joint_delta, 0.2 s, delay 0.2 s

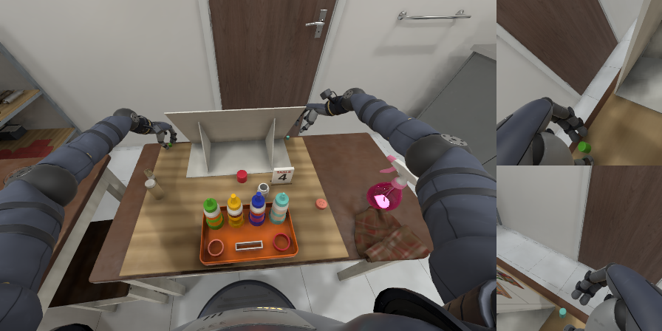R joints 75 37 -81 42 119 -49 -13, 725 -279 97, -10 47 -88, 98 20 0, 34, tips 15 23 124, 24 71 125, 6 71 126, -10 40 66, -22 39 60. L joints 71 30 -76 39 91 -45 -25, 741 289 27, 0 0 -100, -90 44 0, 25, tips 15 -27 125, 23 -67 125, 6 -67 126, -10 -40 66, -22 -39 60. Torso joints 627. Base. Camera 127 -7 584, 63 -6 -77, -9 -100 0

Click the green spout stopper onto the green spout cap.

Rt500500500i500500500r500501500l500500500 L500500500500500500500485t500492500i500508500m500510500r500500500l501500500 B500500500
